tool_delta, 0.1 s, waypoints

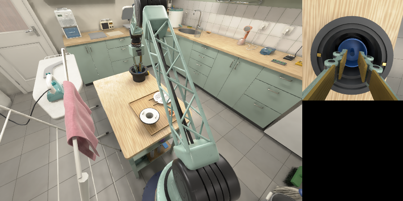R -127 581 1023, 0 100 1, 85 -1 52, 32. Camera 687, 0 71 71, 100 0 0

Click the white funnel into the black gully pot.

R473490444501499500500
